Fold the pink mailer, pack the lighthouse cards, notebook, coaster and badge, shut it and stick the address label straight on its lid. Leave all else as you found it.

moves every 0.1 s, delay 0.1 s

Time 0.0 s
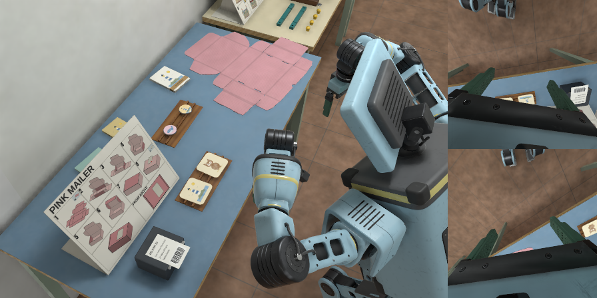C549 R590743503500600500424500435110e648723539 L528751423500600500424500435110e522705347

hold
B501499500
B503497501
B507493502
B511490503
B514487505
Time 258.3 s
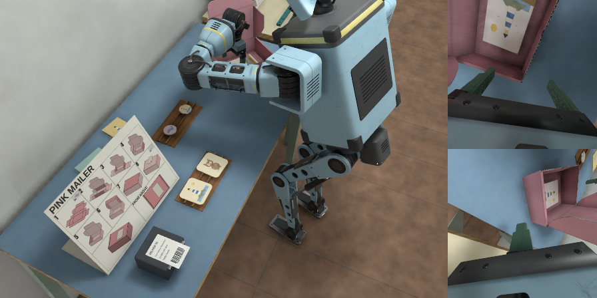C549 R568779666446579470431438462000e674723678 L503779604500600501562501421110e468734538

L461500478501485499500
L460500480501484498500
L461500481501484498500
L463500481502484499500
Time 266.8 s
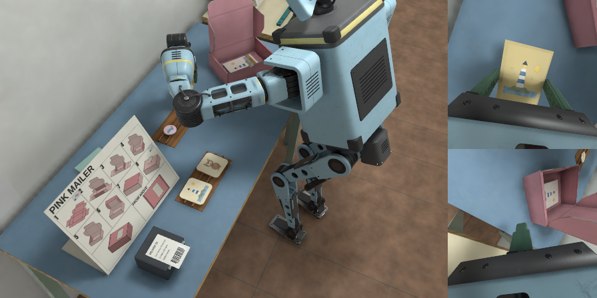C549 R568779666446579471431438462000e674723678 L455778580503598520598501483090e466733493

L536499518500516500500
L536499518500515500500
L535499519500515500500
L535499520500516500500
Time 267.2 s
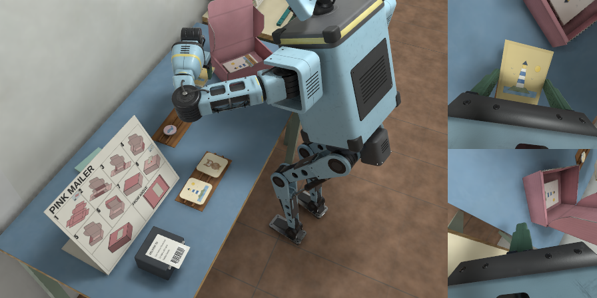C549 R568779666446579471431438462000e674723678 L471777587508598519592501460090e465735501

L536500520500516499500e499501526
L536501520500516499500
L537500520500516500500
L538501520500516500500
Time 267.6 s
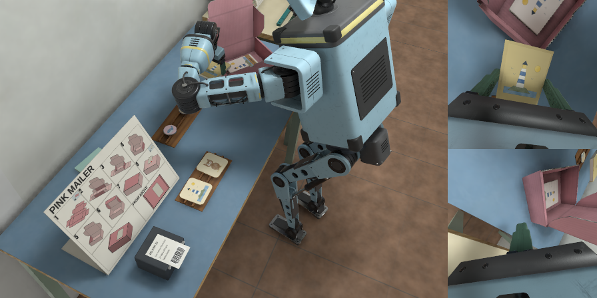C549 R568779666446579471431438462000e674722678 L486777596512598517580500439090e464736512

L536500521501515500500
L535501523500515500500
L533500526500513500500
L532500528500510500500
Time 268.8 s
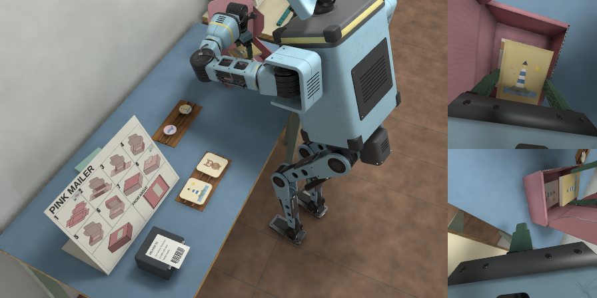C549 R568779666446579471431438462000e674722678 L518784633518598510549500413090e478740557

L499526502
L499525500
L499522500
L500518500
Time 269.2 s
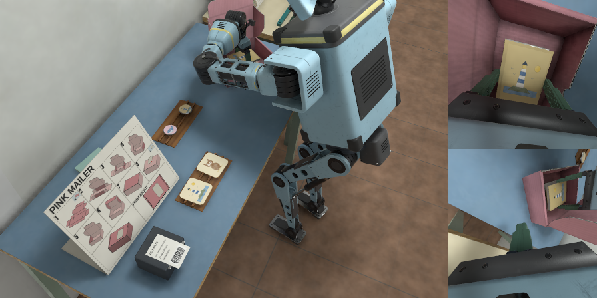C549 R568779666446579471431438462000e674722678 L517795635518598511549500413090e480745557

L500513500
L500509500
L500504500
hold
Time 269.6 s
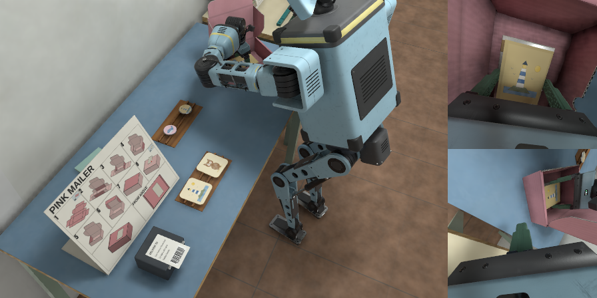C549 R568779666446579471431438462000e674722678 L517801635518598511549500413090e481748557

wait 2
L500501500
L500502500
L500503500
L500503500
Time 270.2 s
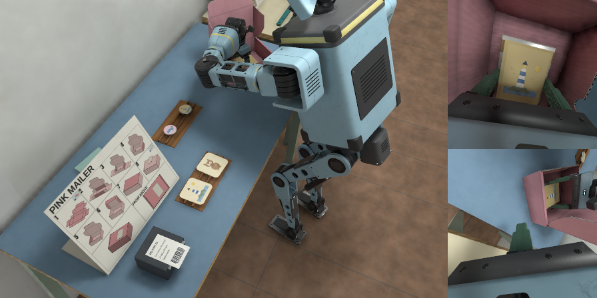C549 R568779666446579471431438462000e674722678 L517802635518598511549500413090e481749557

L500503500
L500504500
L500500500
hold
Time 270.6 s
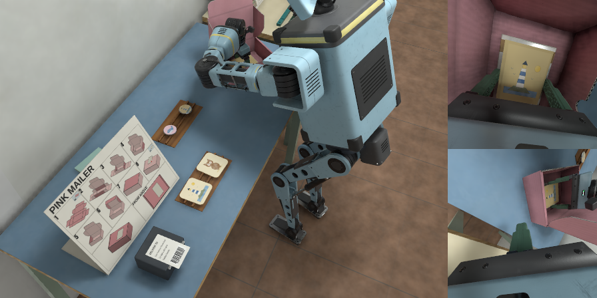C549 R568779666446579471431438462000e674722678 L517802635518598510549500413090e482749557

hold
hold
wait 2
L500500500500500500514
hold
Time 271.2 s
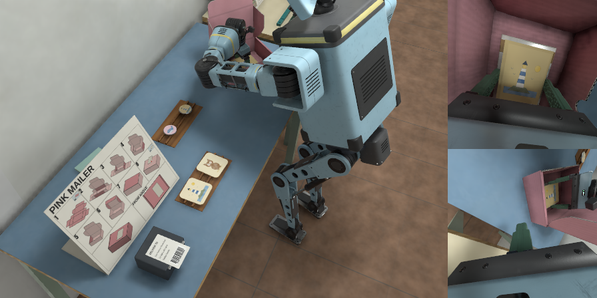C549 R568779666446579471431438462000e674722678 L517802635518598511549500413090e482749557

hold
hold
L500491500
L500472500
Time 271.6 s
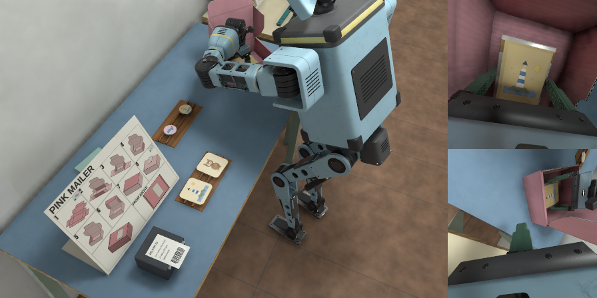C549 R568779666446579471431438462000e674722678 L517802635518598511549500413104e482749557

L500457498499500501500
L502455494
L503461484499500501505
L502472467499500502500
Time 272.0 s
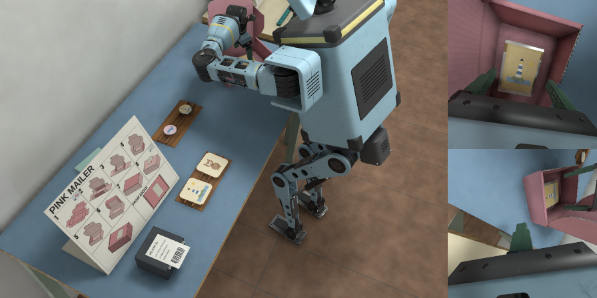C549 R568779666446579470431438462000e674722678 L518785634517598510549500413106e479742558

L496482457498499503500
L485490457497497503500
L476494460497496503500
L470497461497496504500
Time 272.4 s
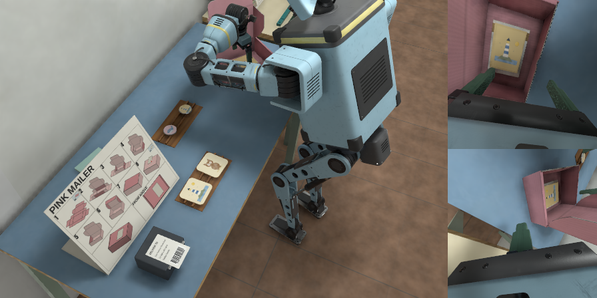C549 R568779666446579470431438462000e674722678 L514778616512599508552500414109e472738547

L467498460497495504500
L466499461497495502500
L467500463498495502500
L468500464498495502500
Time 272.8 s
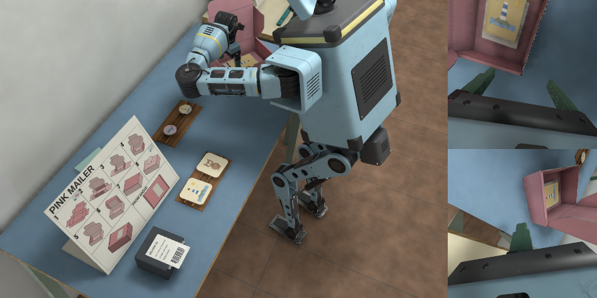C549 R568779666446579470431438462000e674722678 L499777600507600505558500418109e466736529

L468499463498495502500
L469500463498495502500
L470500463498495502500
L472501462498495502500
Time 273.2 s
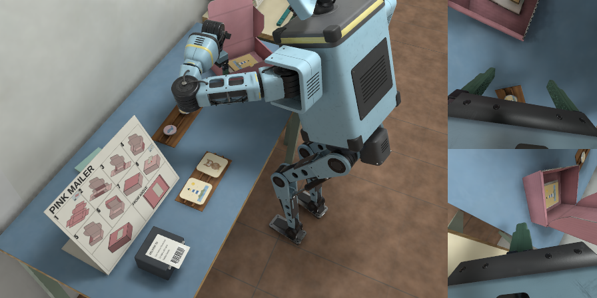C549 R568779666446579470431438462000e674722678 L486777584504600504564500423109e464734511

L474501460498495501500
L478501459499494501500e508490457
L482500458499493501500
L485500456499493501500
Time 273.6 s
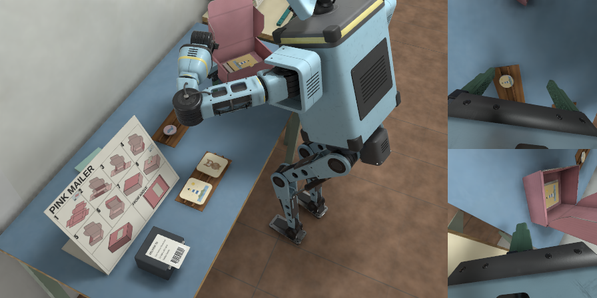C549 R568779666446579470431438462000e674722678 L475777567502600502570500428109e466731492

L486500454499493501500
L488502453499494501500
L489503452499494500500
L490502452499493500500
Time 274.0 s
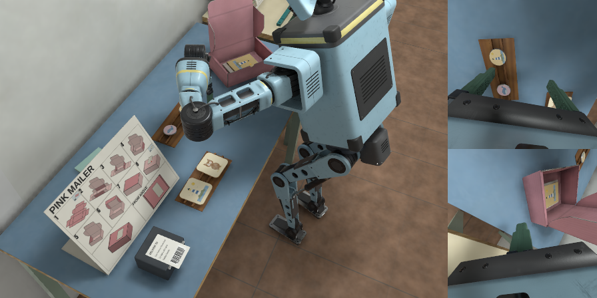C549 R568779666446579470431438462000e674722678 L469778547500600501577500436109e474727472

L492502452499493501500
L495502453499495501500
L498503453499496500500
L500503453500496499500
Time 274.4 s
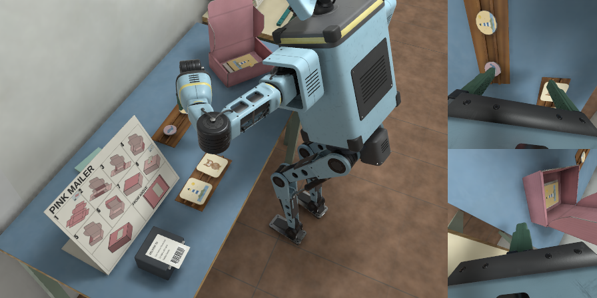C549 R568779666446579470431438462000e674722678 L466779527499600500582501443109e486721455

L502503452500496500500
L503503451500496500500e541484474
L504503451500495500500
L503505451500495500500
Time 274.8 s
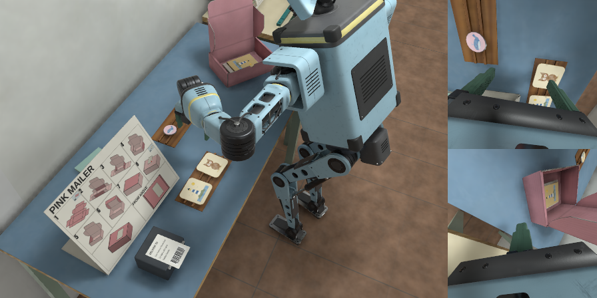C549 R568779666446579471431438462000e674722678 L466780506500600500585500448109e503713441

L503507451499496500500
L503507452499497500500
L504509452500498500500e533492491
L504511452500498500500
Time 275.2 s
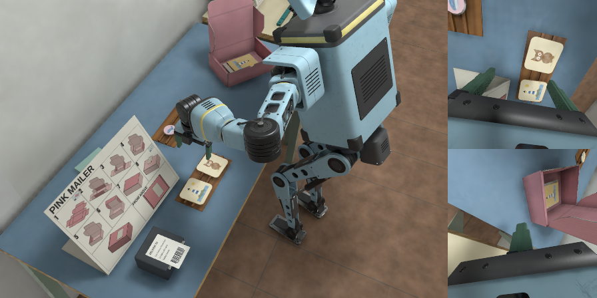C549 R568779666446579470431438462000e674722678 L467783485500600500588500453109e520706435

L503513453500498500500
L503513454500498500500e522497497
L503511463
L502505481
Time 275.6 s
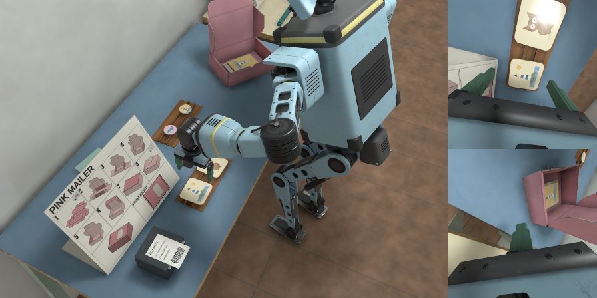C549 R568779666446579470431438462000e674722678 L469788465500600500589500455109e531704432

hold
L500500500499500500500
hold
hold
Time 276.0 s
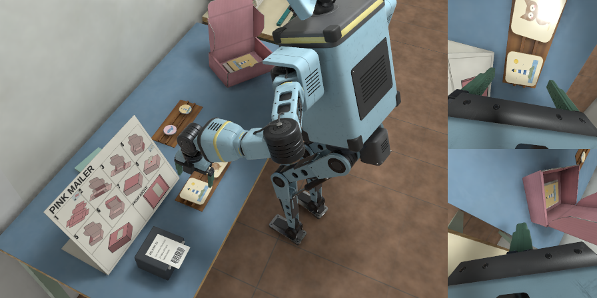C549 R568779666446579471431438462000e674722678 L469789462500600500589500455109e533704432

L500507498500498500500
L500513496500497500500
L501517496500497500500
L501518497500497500500e496506499
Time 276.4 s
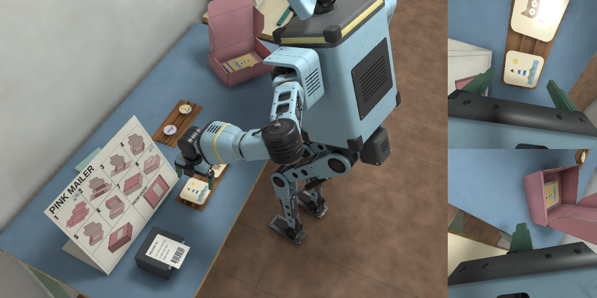C549 R568779666446579471431438462000e674722678 L469793461500600500591500458109e533704432

L501522499
L501525501
L501519501
L500510500
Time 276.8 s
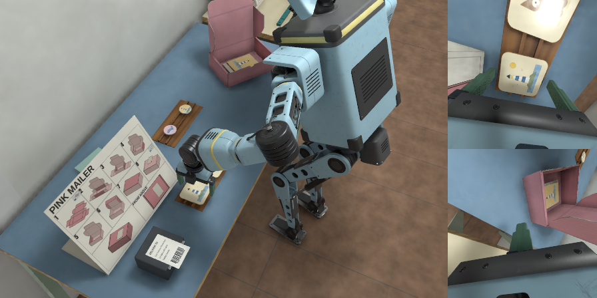C549 R568779666446579471431438462000e674722678 L469802461500600500591500460109e529707432

L500504499
L500501500
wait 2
L500500500500500500496
L500501500
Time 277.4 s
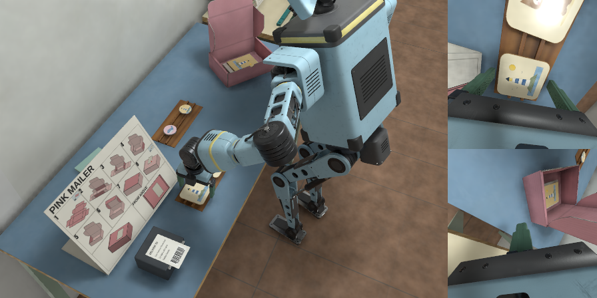C549 R568779666446579471431438462000e674722678 L469804461500600500591500460109e528707432

L500501500500500500496
L500501500500500500496
hold
L500500500500500500496
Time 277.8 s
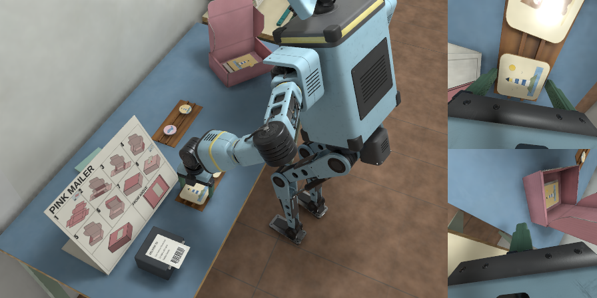C549 R568779666446579471431438462000e674722678 L469804461500600500591500460101e528707432

hold
L500500500500500500496
hold
L500500500500500500496
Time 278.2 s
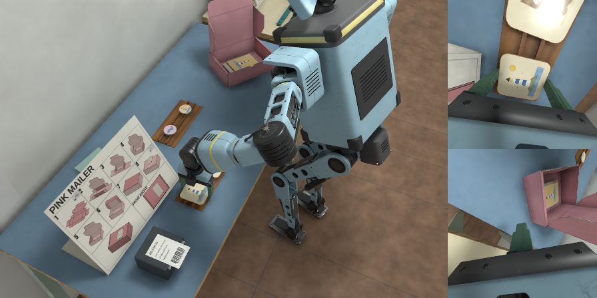C549 R568779666446579471431438462000e674722678 L469804461500600500591500460094e528707432

hold
L500500500500500500496
L500500500500500500505
hold
hold
L500500500500500500514
L500500500500500500506
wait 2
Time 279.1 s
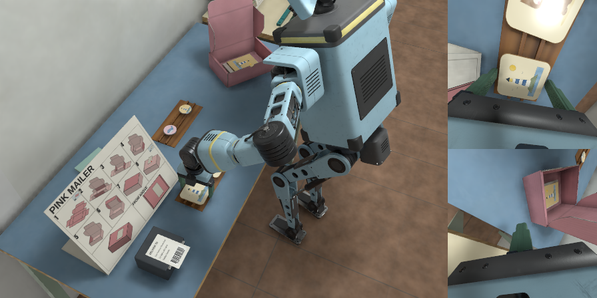C549 R568779666446579471431438462000e674722678 L469804460500600500591500460100e528707432

L500501499
L500503499
L500503499
L500502500
hold
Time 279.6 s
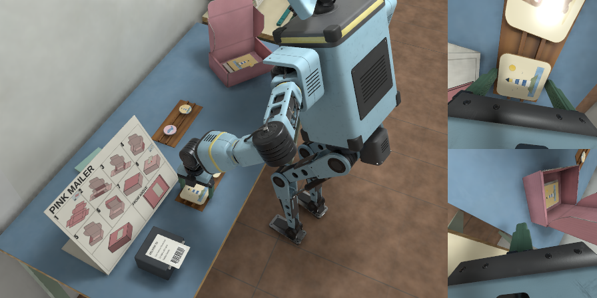C549 R568779666446579471431438462000e674722678 L469805460500600500591500460100e527708432

hold
L500500500500500500496
hold
L500500500500500500496
L500500500500500500496
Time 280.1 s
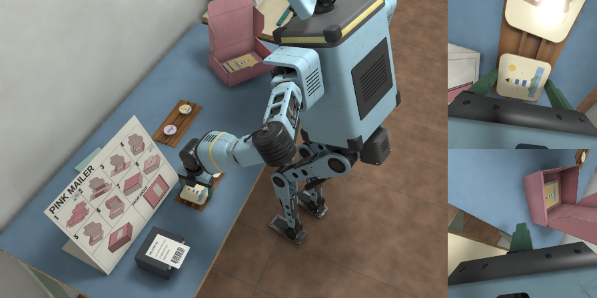C549 R568779666446579471431438462000e674722678 L469805460500600500591500460096e527708432

hold
L500500500500500500496
hold
L500500500500500500496
L500500500500500500505
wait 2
L500482502e509499499
L499466507500501500500
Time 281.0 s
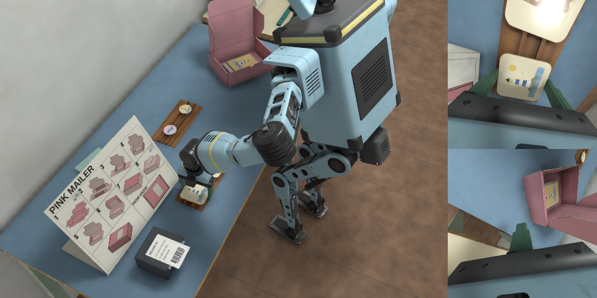C549 R568779666446579471431438462000e674722678 L469805460500600500591500460094e527708432

L498463519500502500500
L496468531500503500500
L495474538500503499500e487501502
L495480540500503499500
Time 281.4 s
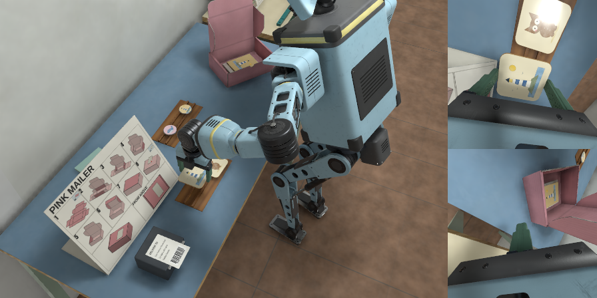C549 R568779666446579471431438462000e674722678 L468790470499600500590501457094e530705432

L495484542500503500500
L497487543500504500500
L497490544500504500500
L497493545500504500500e468513510
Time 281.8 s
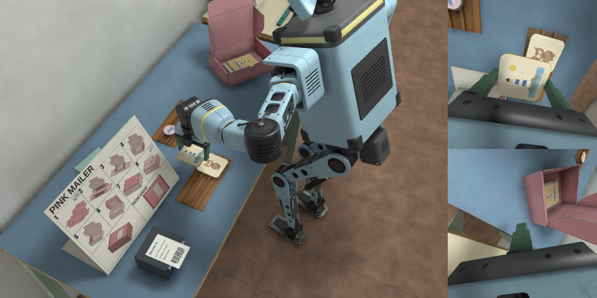C549 R568779666446579471431438462000e674722678 L467783488500600500588500452094e520707434

L497494545501504500500
L497494545501504500500
L497495546500504500500
L497496547500505500500
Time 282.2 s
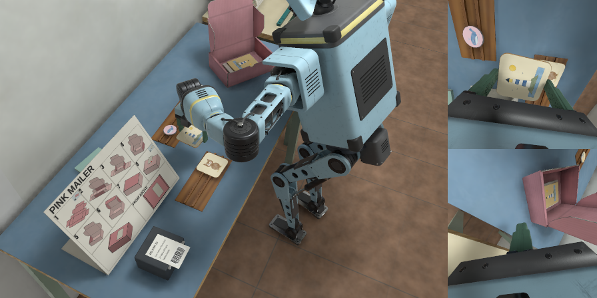C549 R568779666446579471431438462000e674722678 L466780508500600500585500447094e506712440

L498496547500505500500
L500496545500504500500
L502498544500504500500
L504499544501505500500
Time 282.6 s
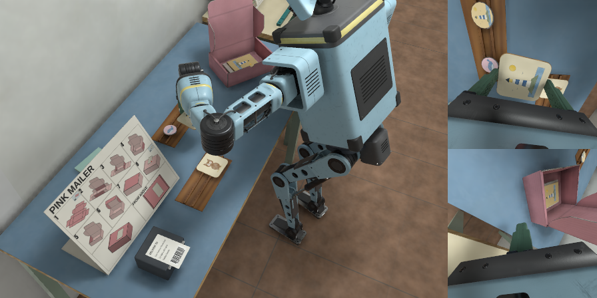C549 R568779666446579471431438462000e674722678 L466778528500600500581500442094e489719452

L506499544501505500500e471513535
L507497544500506500500
L508497545500506500500
L509499545500506500500
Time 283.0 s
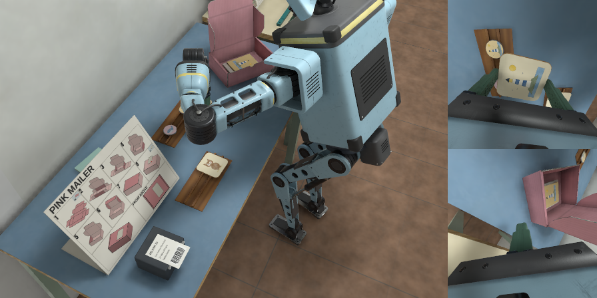C549 R568779666446579471431438462000e674722678 L469778547500600500576500435094e476726468

L510500545500506501500
L513499545501506500500
L516499543501505500500
L517500542500505500500
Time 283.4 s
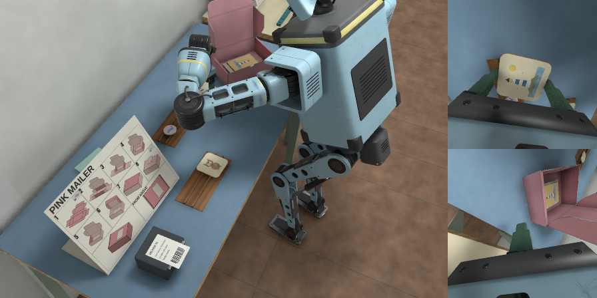C549 R568779666446579471431438462000e674722678 L474777566500600500570500429094e467731487

L520500539500506500500e492503544
L523500537500505500500
L526500534501505500500
L528501533500505500500
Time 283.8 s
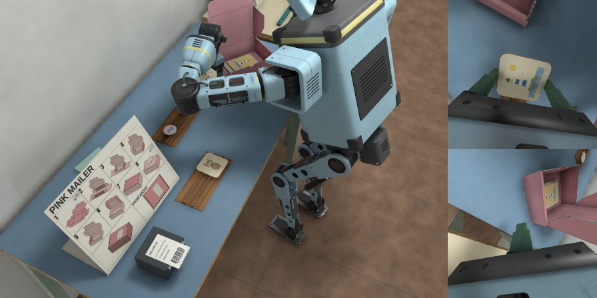C549 R568779666446579471431438462000e674722678 L483777582500600500565500424094e464733506

L528500533500505500500
L529500534500505500500
L530500534501504500500
L530501534501504500500
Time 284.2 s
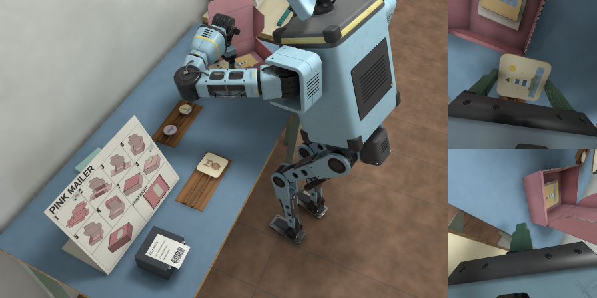C549 R568779666446579471431438462000e674722678 L496777597500600500559500419094e465735525

L530501534500505500500
L531500535500505500500
L530501536500504500500
L528502535501504500500
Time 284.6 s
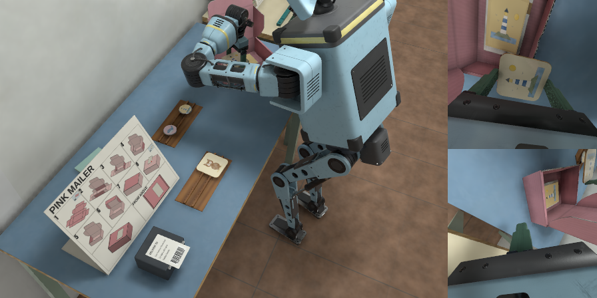C549 R568779666446579471431438462000e674722678 L509778612500600500553500415094e470736544

L523504534501503500500
L516507534501502500500
L505514538
L496520538500501500500
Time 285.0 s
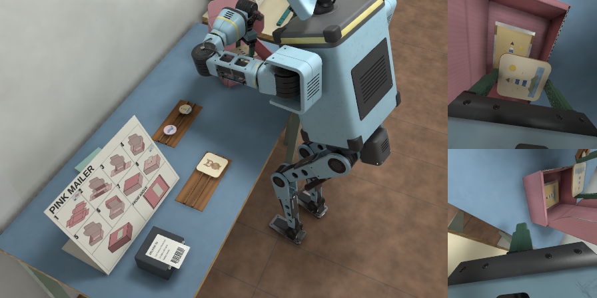C549 R568779666446579471431438462000e674722678 L518780627500600500550500413094e479736559

L496523525
L500524510
L502524502
L501524501501500500500
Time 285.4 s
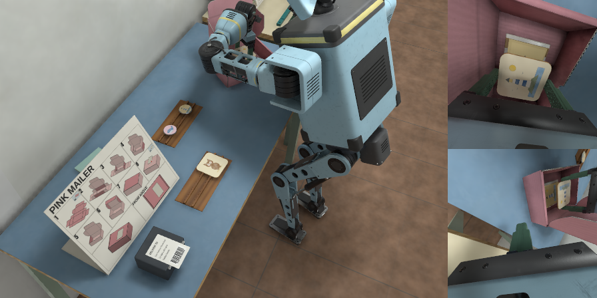C549 R568779666446579471431438462000e674722678 L517790636500600500549500413094e485739566

L500520500
L500516500
L500511500
L500507500
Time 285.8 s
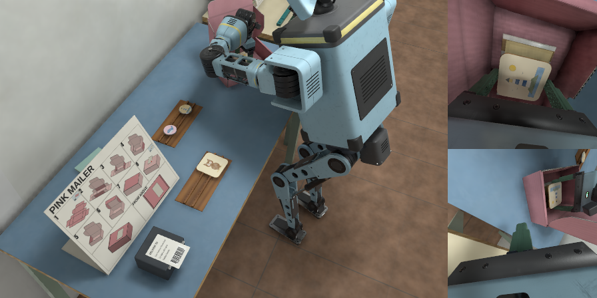C549 R568779666446579471431438462000e674722678 L518798636500600500549500413094e486743565

L499503500
hold
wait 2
L500501500
L501502500
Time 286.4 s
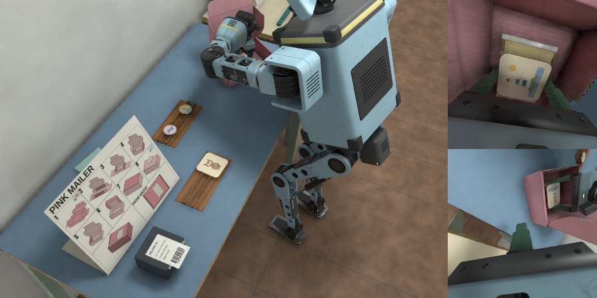C549 R568779666446579471431438462000e674722678 L517799636500600500549500413094e486744565

L501503500
L500504500
L500504500
L500503500
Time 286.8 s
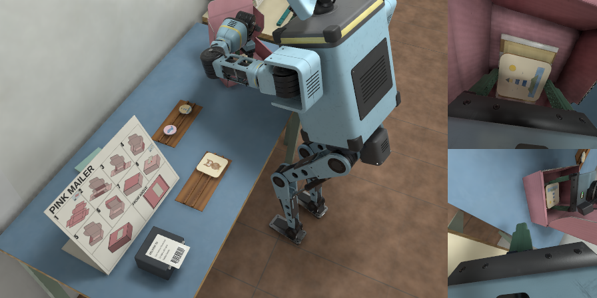C549 R568779666446579471431438462000e674722678 L518801636500600500549500413094e486745565

L500503500
L500503500
hold
L500500500
